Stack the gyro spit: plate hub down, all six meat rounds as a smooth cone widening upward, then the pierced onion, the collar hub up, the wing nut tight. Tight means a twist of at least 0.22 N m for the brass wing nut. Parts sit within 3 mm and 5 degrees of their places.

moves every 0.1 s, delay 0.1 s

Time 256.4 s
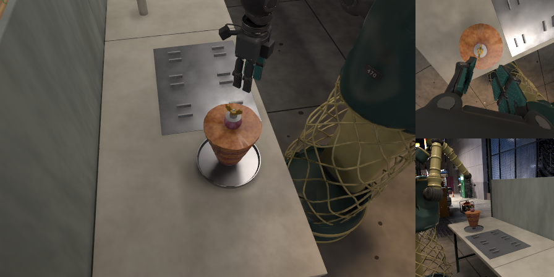C555 R526635396500600500556500583045e603493437

hold
hold
hold
hold
hold
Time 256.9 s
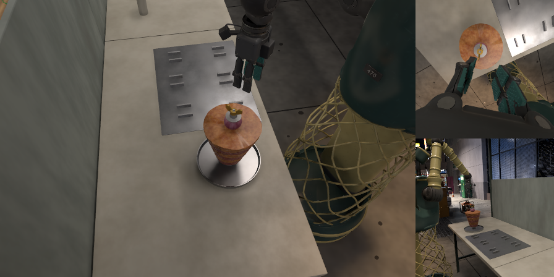C555 R526635396500600500556500583045e603493437

hold
hold
hold
hold
hold
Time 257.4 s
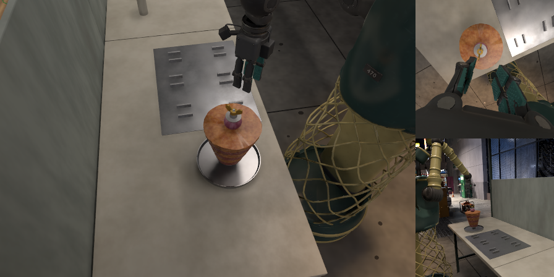C555 R526635396500600500556500583045e603493437

done
